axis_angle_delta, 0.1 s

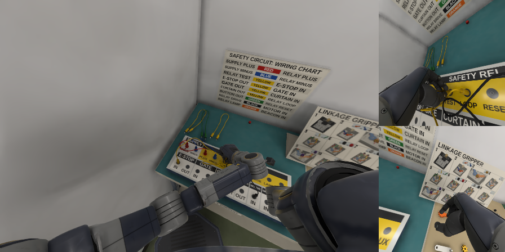R 154 -608 154, 19 18 -97, 70 -72 0, 13, tips 15 28 125, 15 66 126, 6 44 74, -10 40 66, -21 39 60. L 357 -251 76, 4 15 -99, -99 10 -3, 0, tips 15 -39 124, 25 -53 126, 5 -53 124, -10 -42 60, -22 -40 54. Base. Head -11 52. Camera 103 -16 709, 61 -12 -78, -19 -98 0

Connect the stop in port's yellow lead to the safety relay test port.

right position: 0.1 -0.1 0.0; rotation: 0.10 0.99 -0.05 0.1; thumb: 0.0 0.0 0.0; index: 0.0 0.0 0.0; middle: 0.0 0.0 0.0; ring: 0.0 0.0 0.0; little: 0.0 0.0 0.0
left position: -0.1 0.1 -0.4; rotation: 0.64 0.75 0.14 1.1; thumb: 0.1 -0.2 0.0; index: -0.1 0.0 0.0; middle: 0.0 -0.1 0.1; ring: 0.0 0.0 0.1; little: 0.0 0.0 0.1
base: 0.0 0.0 0.0
head: 0.1 0.0
